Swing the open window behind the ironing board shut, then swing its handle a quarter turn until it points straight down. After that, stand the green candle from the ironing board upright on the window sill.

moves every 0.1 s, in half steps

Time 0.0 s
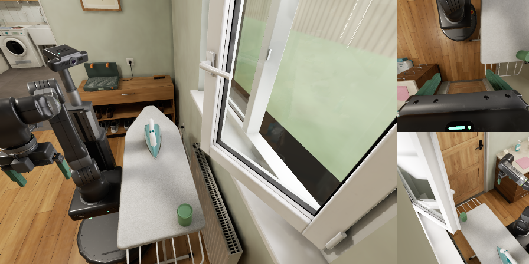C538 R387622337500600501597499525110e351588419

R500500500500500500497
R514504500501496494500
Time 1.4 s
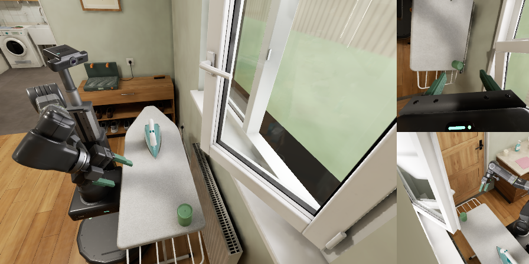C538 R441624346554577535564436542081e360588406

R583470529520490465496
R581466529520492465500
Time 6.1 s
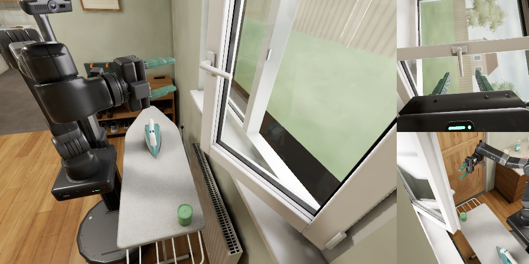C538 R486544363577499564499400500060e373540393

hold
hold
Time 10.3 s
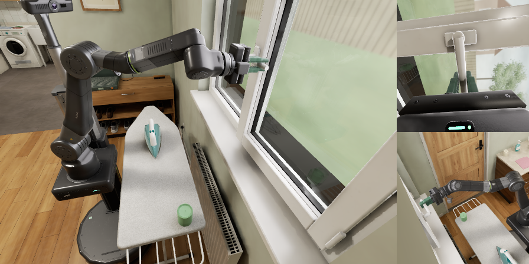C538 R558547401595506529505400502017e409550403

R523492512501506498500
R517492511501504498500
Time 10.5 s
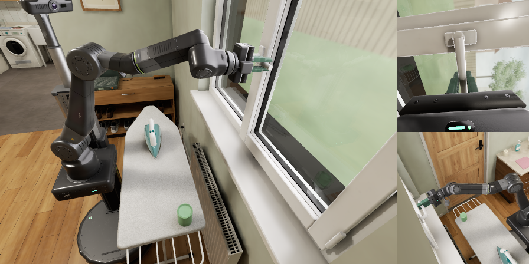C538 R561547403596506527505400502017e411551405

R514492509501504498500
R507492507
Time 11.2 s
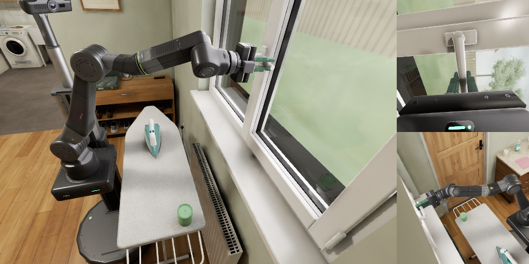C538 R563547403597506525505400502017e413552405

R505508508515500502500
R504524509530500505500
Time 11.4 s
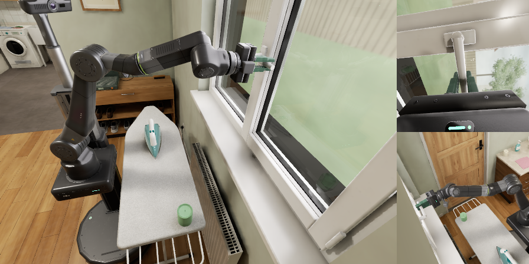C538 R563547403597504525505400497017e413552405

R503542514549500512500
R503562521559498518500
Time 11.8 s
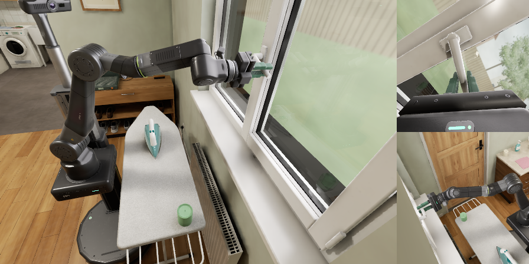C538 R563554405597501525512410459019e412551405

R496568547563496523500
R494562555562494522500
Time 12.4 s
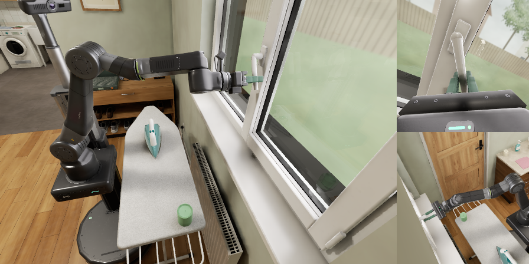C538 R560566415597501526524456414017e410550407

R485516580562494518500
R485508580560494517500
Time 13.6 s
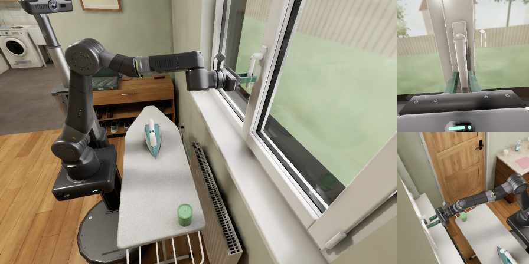C538 R557566425596499526526500404035e407549410

R496496500500500500535
R499504490
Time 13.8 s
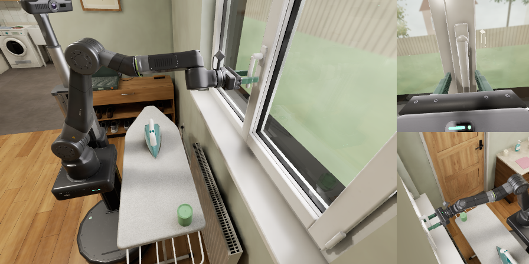C538 R557566425597499526526500403057e407549410

hold
hold
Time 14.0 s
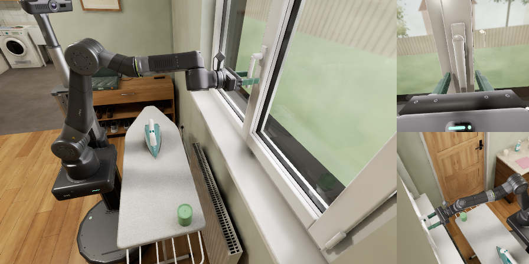C538 R557566424597499526526500403060e407549410

R497500501
R498500503
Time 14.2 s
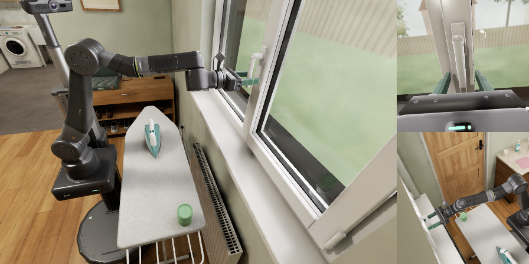C538 R557567424597500526526500403060e407549410

hold
R498498503
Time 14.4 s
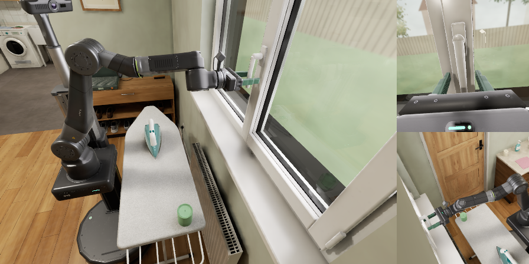C538 R557567424597500526526500403060e407549410

hold
hold
R497500498
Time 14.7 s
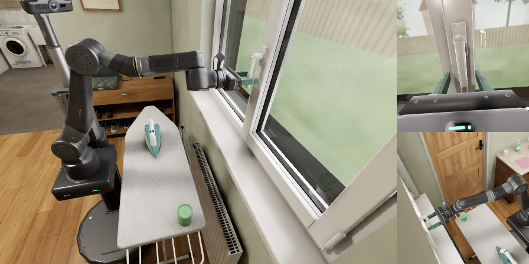C538 R557567424597500526526500403060e407549410

hold
hold
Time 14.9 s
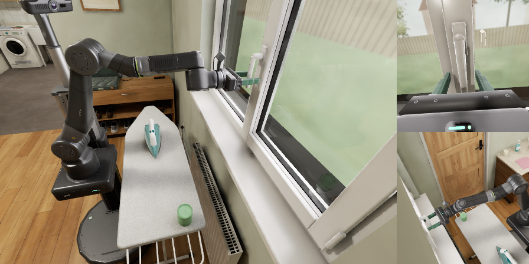C538 R557567424597500526526500403060e407549410

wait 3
R497500498
hold
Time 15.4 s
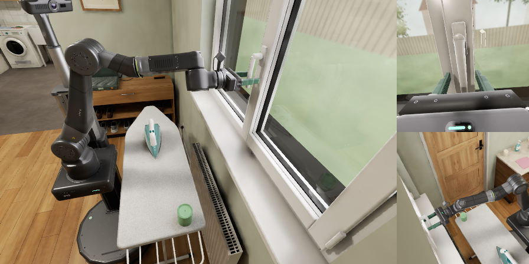C538 R557567424597500526526500403060e407549410

hold
hold
R472498492
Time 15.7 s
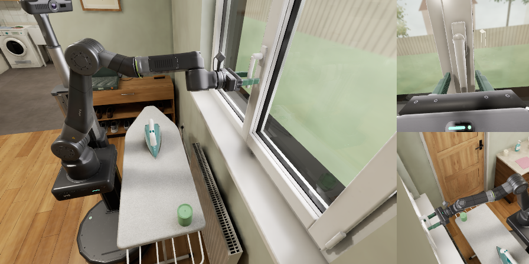C538 R557567424597500526526500403060e407549410

R444500484499500502500
R415504473499500506500
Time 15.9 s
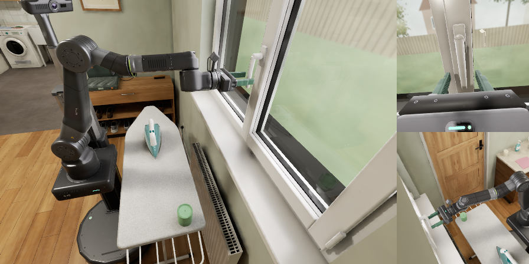C538 R552567423597500526526500403060e402546409

R405518467498500511500
R406534458496500514500
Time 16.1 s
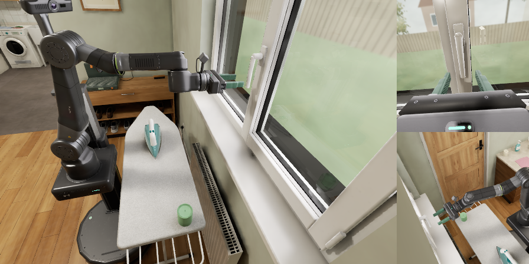C538 R539570418597505526526500403060e393543408

R416548450496500518500
R432566443494500520500
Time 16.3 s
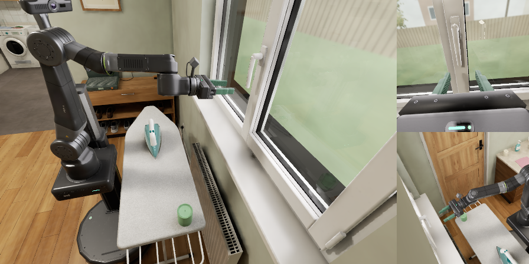C538 R531575413596512526526500403060e385541406

R446580443494500520505
R453588442494500520500
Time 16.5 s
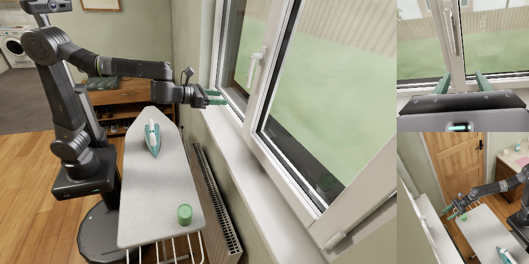C538 R527582408595517525526500403060e382540405

R456590442496500518513
R456592442496500518500
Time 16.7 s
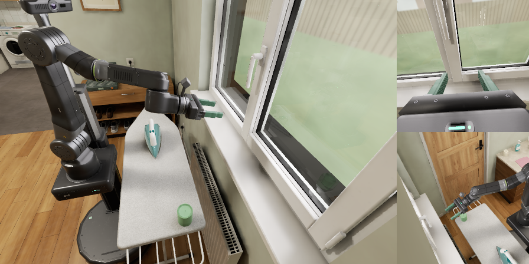C538 R521594400593526525526500403073e382540404

R458594443494500520507
R460592444494500520500
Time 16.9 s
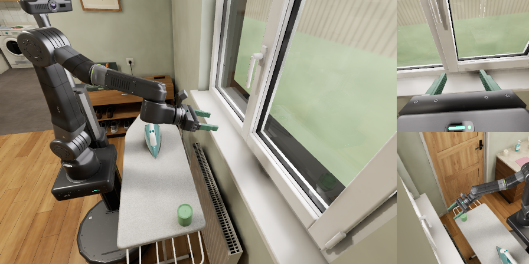C538 R518602396592531524526500403080e382540402

R461588442496500518508
R459588441496500518500
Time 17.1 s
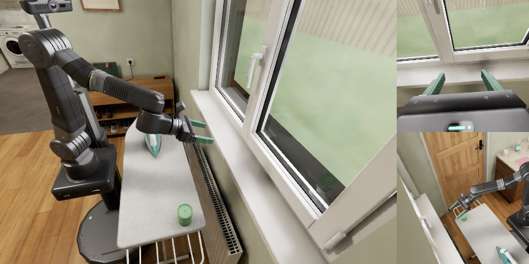C538 R513614388589539524526500403088e384541401

R458588443496500518508
R457588445494500520500
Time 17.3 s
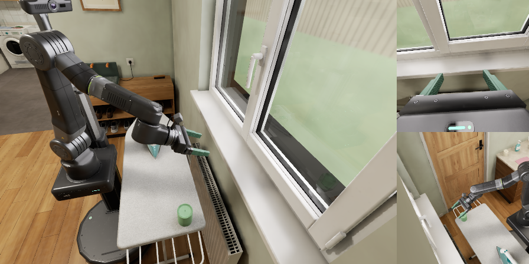C538 R510621384587544523526500403096e386541398

R457588445493502519507
R456588446494502517500
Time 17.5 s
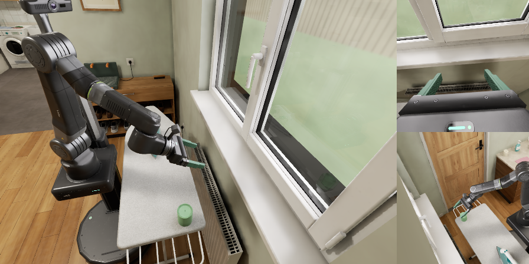C538 R504633376583552521525500403103e389542396

R456588446496500518507
R456588446496500518500
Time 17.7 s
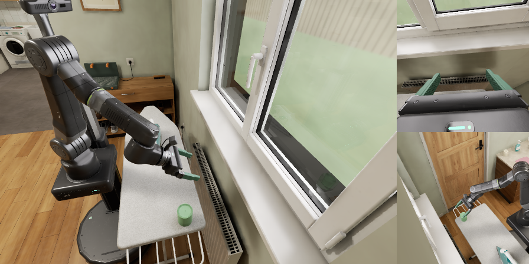C538 R501640372580556521526500403110e392544393

R456588446496500518500
R456586446494500520500
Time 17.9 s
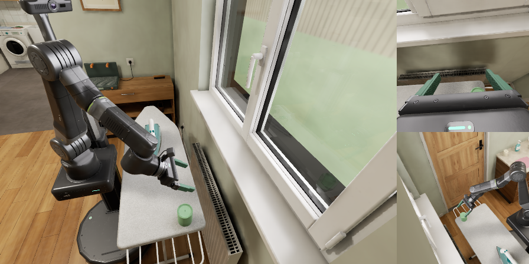C538 R496650366576562520526500403110e396545389

R456586446494500520500
R456586446494500517500
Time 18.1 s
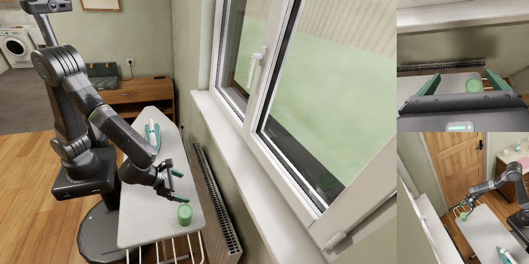C538 R492659360571568519526500403110e400548385

R456584446494502517500
R462572455495502516500
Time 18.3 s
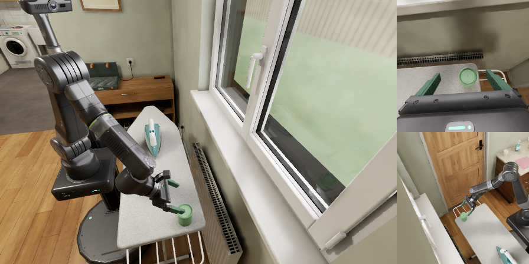C538 R486671353566573517525500403110e403551380

R471556468497500512500
R483530482
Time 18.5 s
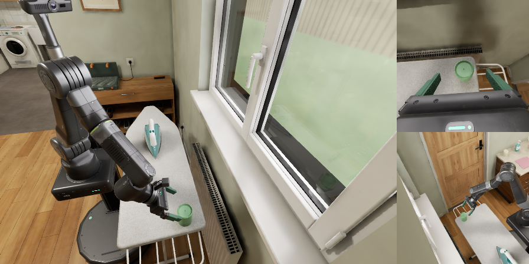C538 R484675350563576517526500403110e406553377

R493508493
hold
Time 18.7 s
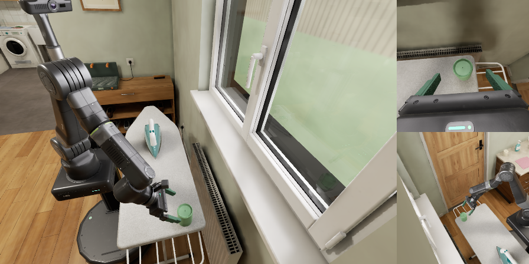C538 R484677349563576517526500403110e407554376

hold
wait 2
R498498503
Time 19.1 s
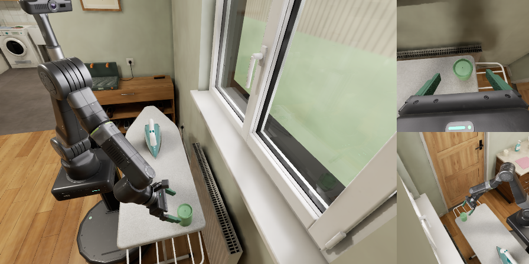C538 R484676349563576516526500403110e407554376

hold
hold
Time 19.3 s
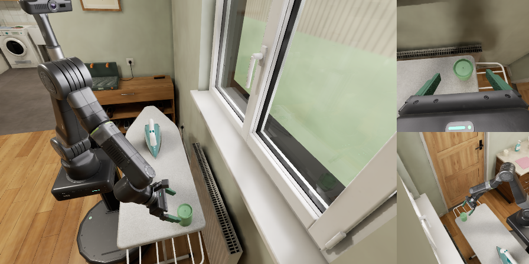C538 R484676350563576516526500403110e407554376

hold
R507524504499500502500
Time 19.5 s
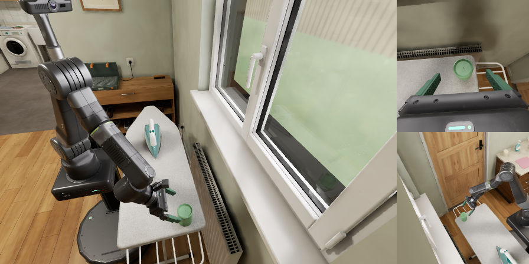C538 R484677350563576516526500403110e407554376

R517552506
R529576506
